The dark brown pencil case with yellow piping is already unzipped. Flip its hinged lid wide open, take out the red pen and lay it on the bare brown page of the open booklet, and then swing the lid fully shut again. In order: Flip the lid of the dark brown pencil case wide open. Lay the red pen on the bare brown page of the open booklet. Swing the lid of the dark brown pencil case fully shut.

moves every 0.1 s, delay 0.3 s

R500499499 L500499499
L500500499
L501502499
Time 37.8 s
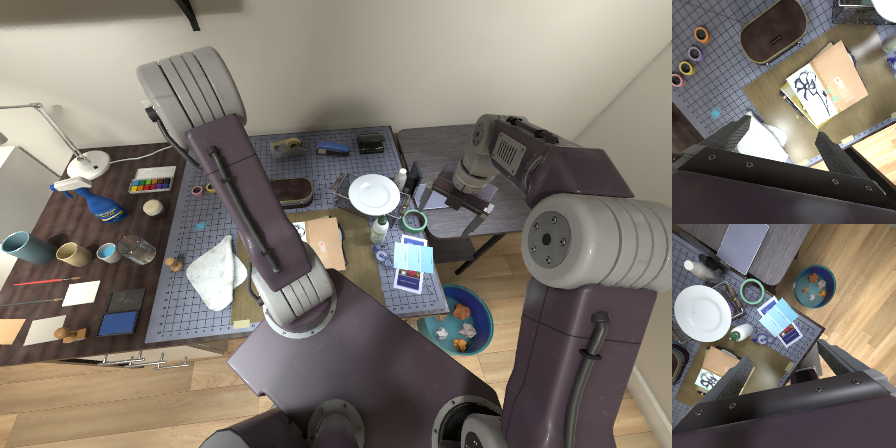C559 R560644341500600500578500438110e555556281 L427659362500600500578500438110e453547322

Re500504499 L501504499e500505500
R501499498e500507498 L501506498e500509499
Re500509497 L500508498e500511499
R501498499e500510497 L500511499e500512500
Re499512498 L500513499e499515501
Re499513497 L500515499e500516500
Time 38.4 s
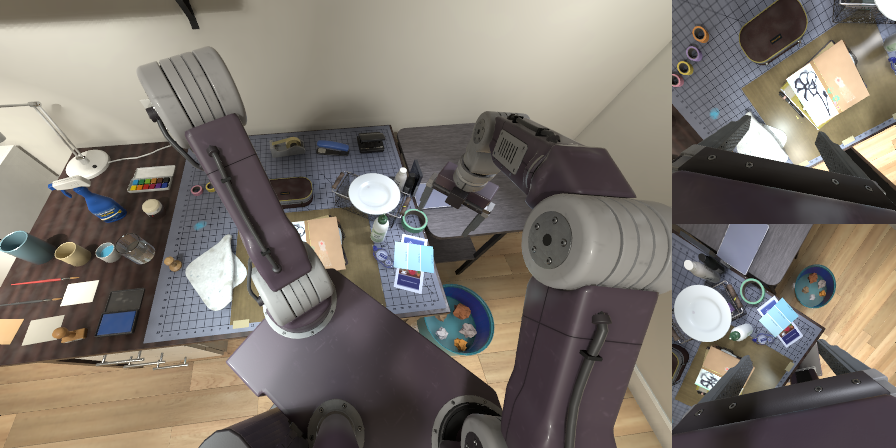C559 R560643341500600500578500438110e554555280 L428659362500600500578500438110e454547323

Re499515497 L500517499e500518500
Re499517497 L501518499e500520500
Re499519498 L501519499e500521500
Re499520498 L501520499e500521500
Re500520499 L500520499e499521500
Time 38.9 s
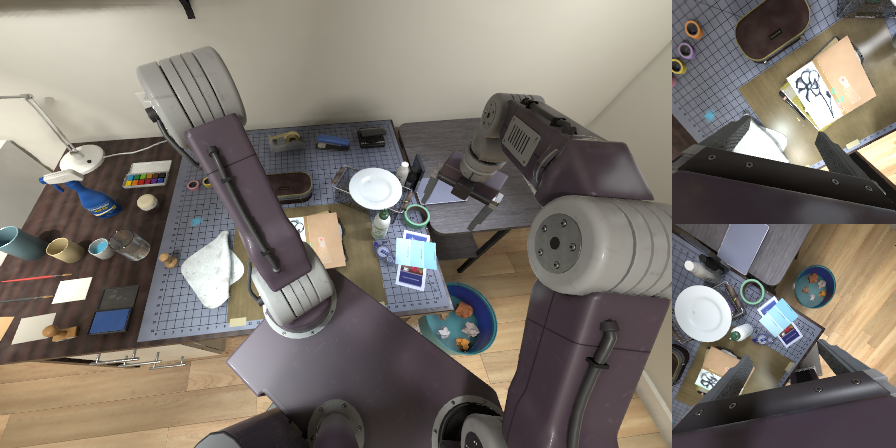C559 R560634341500600500578500438110e554554279 L427659362500600500579500438110e453547323

Re500520500 L500521499e499521501
Re500521500 L500521499e499521501
Re500522501 L501521498e499521501
Re500522502 L501521499e500521500
Re500523503 L500520499e500521500
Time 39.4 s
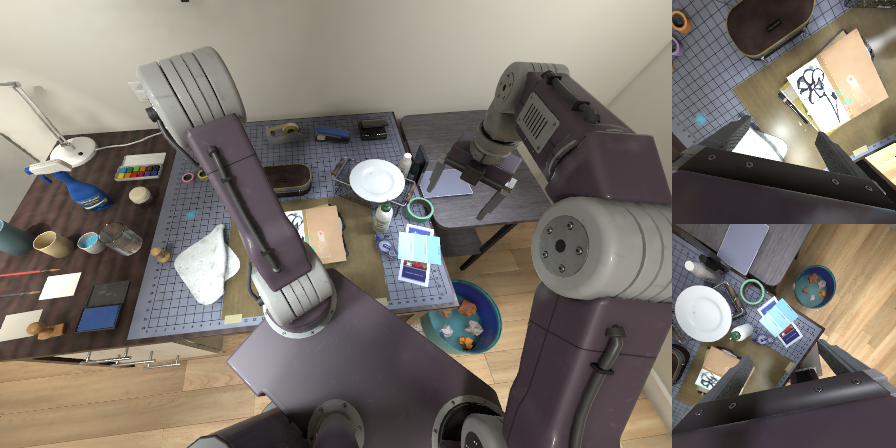C559 R560623341500600500578500438110e554553278 L427659362500600500579500438110e453548323

Re500524504 L500518499e500521500
Re500525505 L500517499e500520499
Re500526506 L501516499e501519498
Re500524507 L501514499e501517499
R500501499e500521507 L500512499e500514500
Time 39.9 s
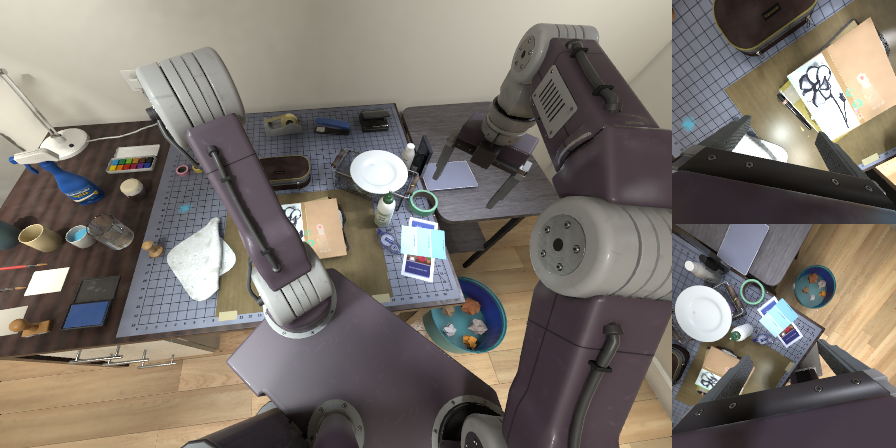C559 R560612341500600500578500438110e554554279 L427660362500600500579500438110e453548323

Re500517506 L500510499e499511500
Re500514505 L500508499e500509500
Re500510504 L500505499e499507500
L500503499e500504500
hold
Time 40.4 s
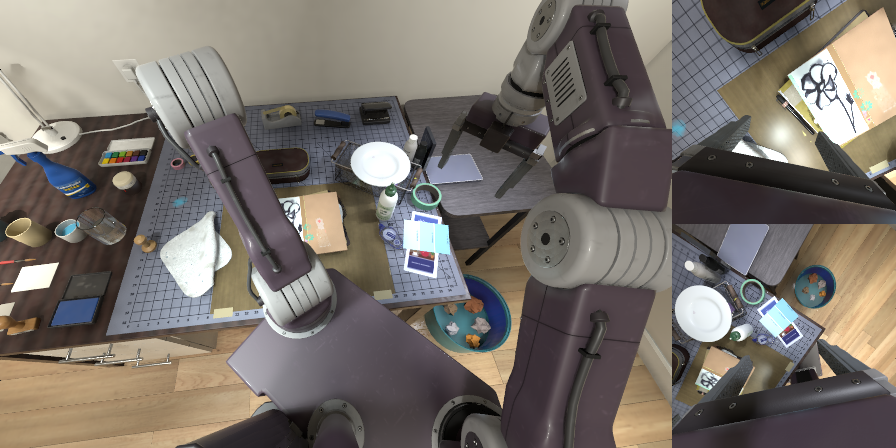C559 R560603341500600500578500438110e554556282 L427659362500600500579500438110e453547323

hold
L501499499
hold
hold
L503499509502504501500
L507499519504509502500
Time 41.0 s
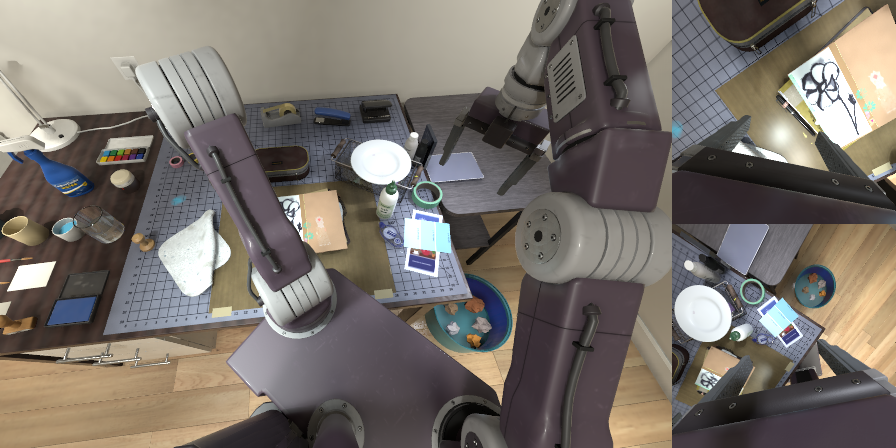C559 R560602341500600500578500438110e555558283 L427658362500600500579500438110e453547323

L510499528505513503500
L512499533507516504500
L513499535507517504500
L512499536507516503500
L512499535508516503500
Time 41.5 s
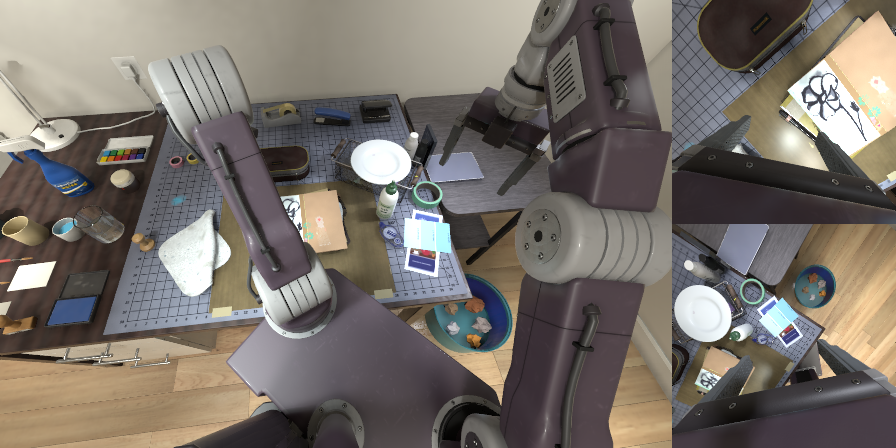C559 R560602341500600500578500438110e555558283 L430658371497600506568506427110e455548325

R500500498 L513499536508517503500
L513498536508517503500
L513498535508517503500
L513498535508516504500
L513498534507516504500
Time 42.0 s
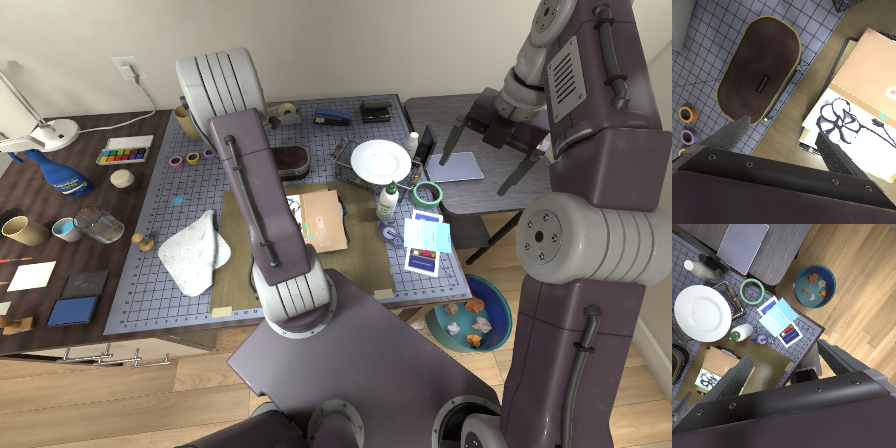C559 R560602341500600500578500438110e555558283 L437658391494598519542520411110e459551331

L511498530506514503500
L509498524506511502500
L505498513504507501500
hold
hold
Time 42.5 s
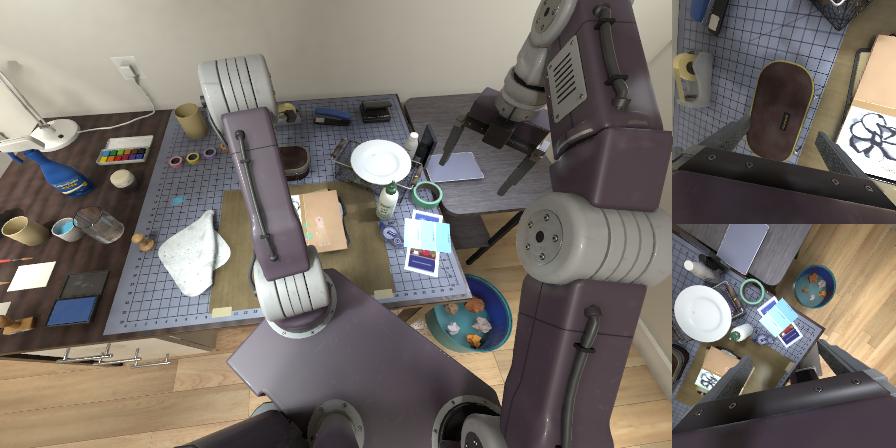C559 R560602341500600500578500438110e554558282 L443658409495595532514532406110e461556337

hold
L500499499
hold
L500498498
hold
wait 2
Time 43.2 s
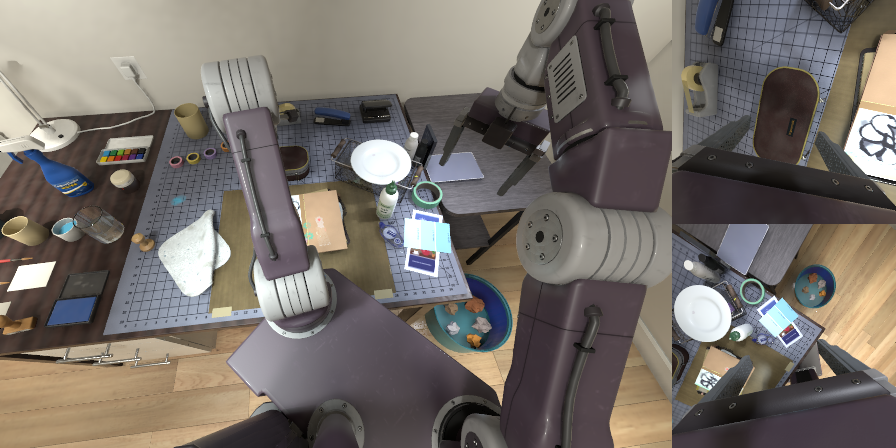C559 R560602341500600500578500438110e554558283 L444658411496594534510534407110e461557338

L501506500
L501513502
L500517503
L499518503
L499515504
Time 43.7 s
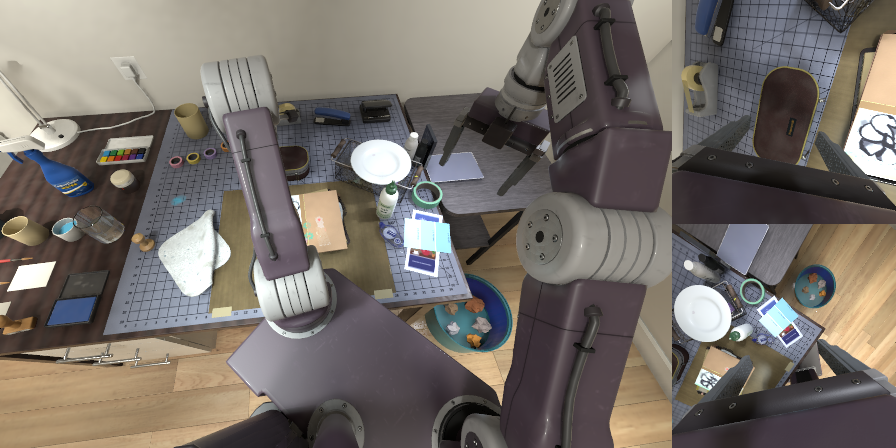C559 R560602341500600500578500438110e554558283 L444659411496594534510534407110e461557339

L499510506
L500504505
L500499504
L500494502
L500490501
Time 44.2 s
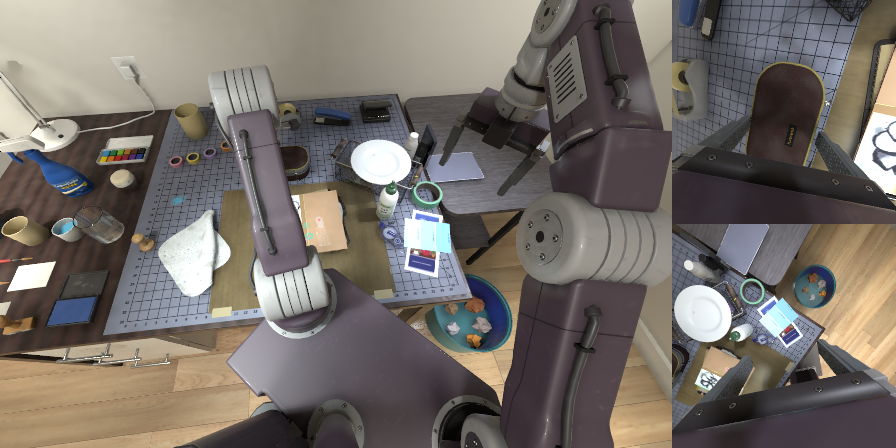C559 R560602341500600500578500438110e555558282 L444668414496594534510534407110e460563343

L500487500
L500484500
L500479502
L499474505
L499471509501499500500
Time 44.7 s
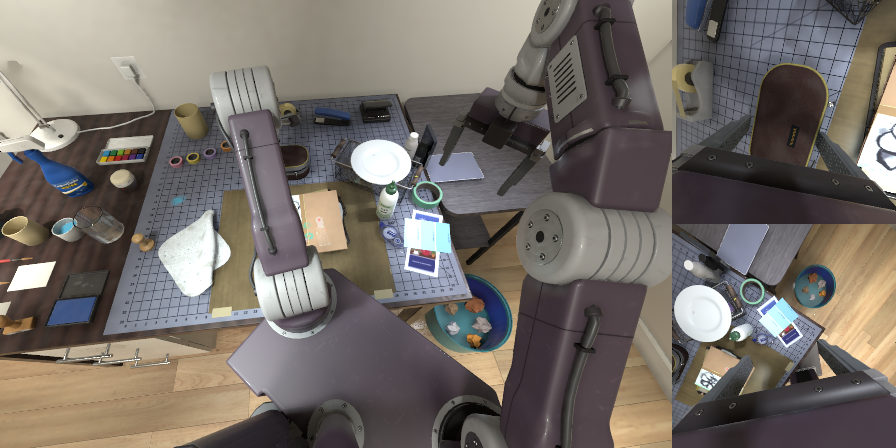C559 R560602341500600500578500438110e555558282 L444665416496594534510534407110e460562343

L499470513502500500500
L498469517505500500500
L497470522507500501500
L497474527508500501500
L497479531508500501500
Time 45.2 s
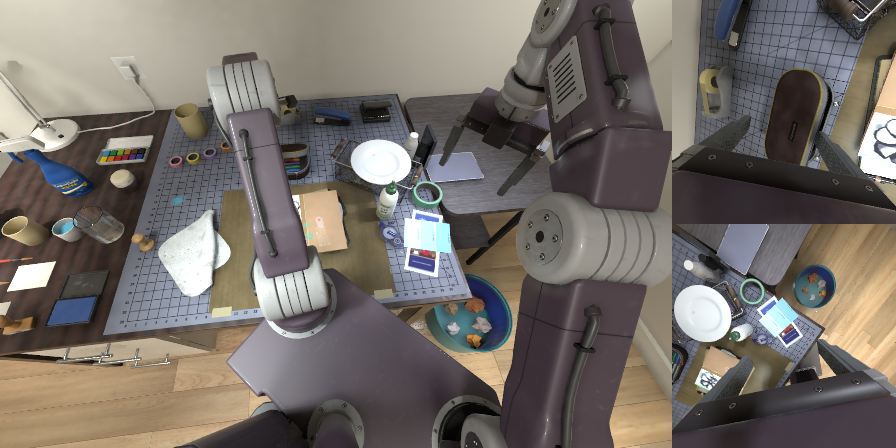C559 R560602341500600500578500438110e554558283 L443651420496594535511535407110e461559341

L496485533508500501500
L496490534509500501500
L496495534509500501500
L496499533509500501500
L497505532509500501500
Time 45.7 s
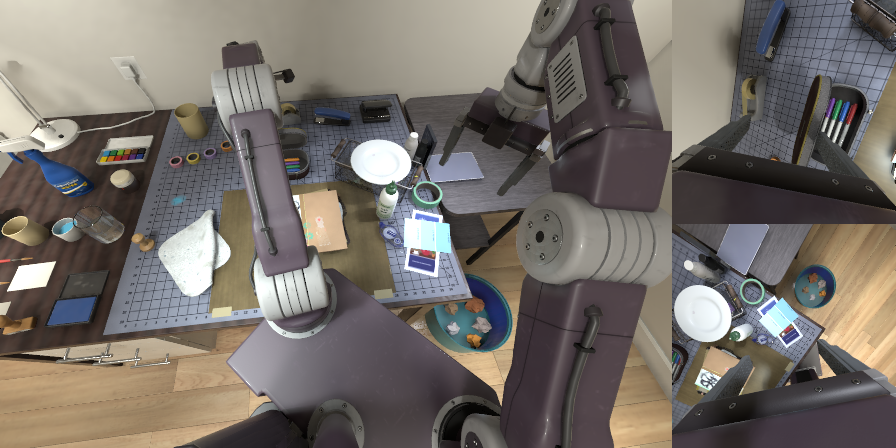C559 R560602341500600500578500438110e554558283 L441639435495588546510547412110e461563344

L497509529509500501500
L498512523507500501500
L499511515506500501500
L501506498501500500500
L502500478495500499500
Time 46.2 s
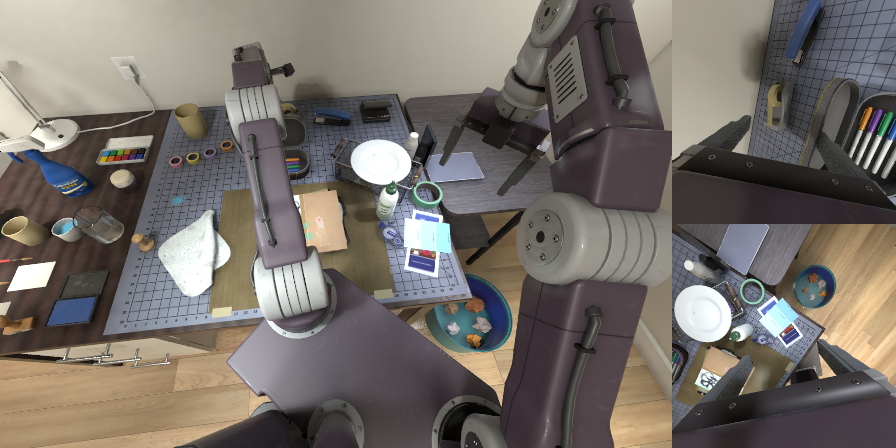C559 R560602341500600500578500438110e554558282 L439641453493581559509559420110e460576351

L504497460488500499500
L506497447484500499500
L507500442481500498500
L506503441480500498500
L506508443480500498500
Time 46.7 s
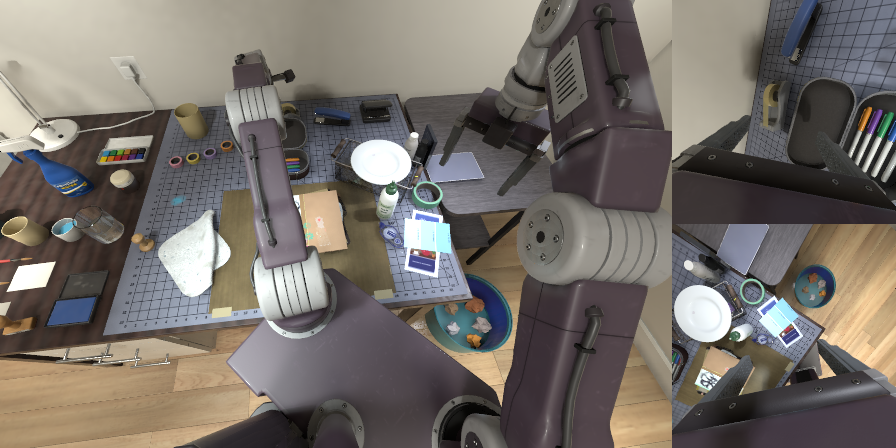C559 R560602341500600500578500438110e555557282 L440644448494583555510556417110e460573350

L506512446481500498500
L505511455484500498500
L504508467488500498500
L502504481492500499500
hold
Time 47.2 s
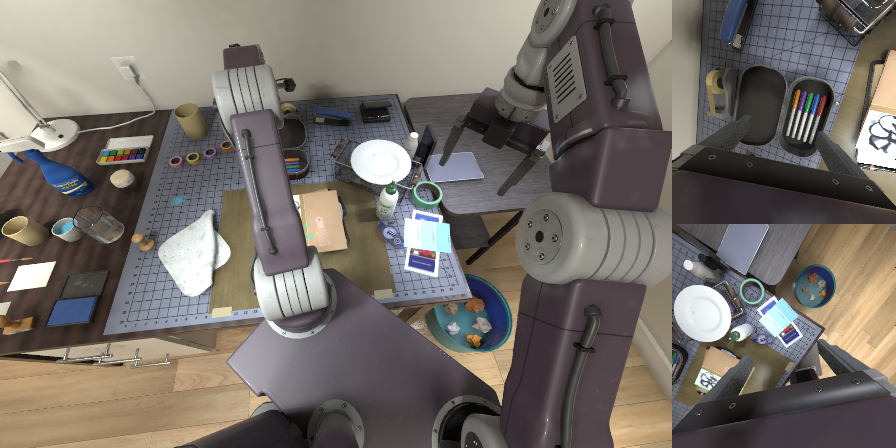C559 R560602341500600500578500438110e554558283 L443647419497597525511526404110e461562343

hold
hold
L500505492496500499500
L500512485491500499500
L499517481488500499500
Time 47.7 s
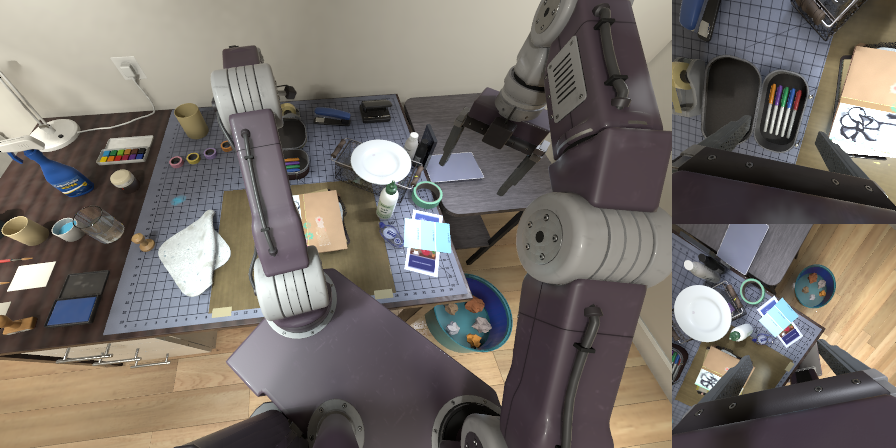C559 R560602341500600500578500438110e555558282 L444649411498599514511514402110e461562343

L499520478485500498500
L499522477484500498500
L499523478485500499500
L499525480487500499500
L500526485490500499500
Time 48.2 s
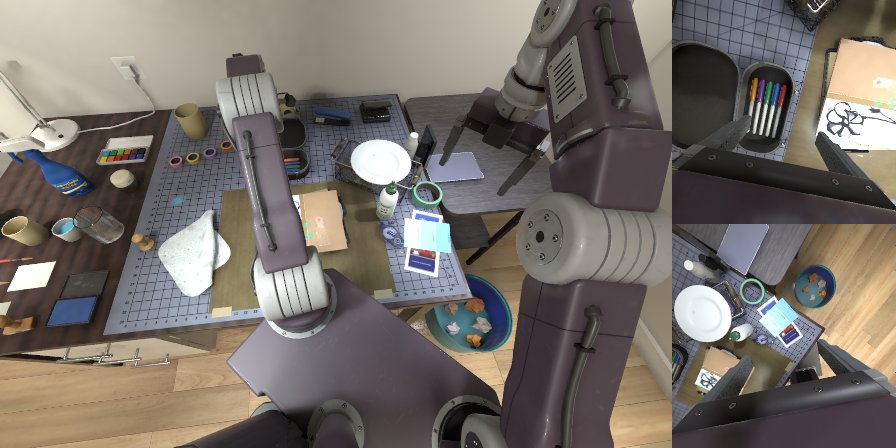C559 R560602341500600500578500438110e554558282 L444656404501600497511497401110e460569347

L500523490494500499500
L500517495
L500509497
hold
hold
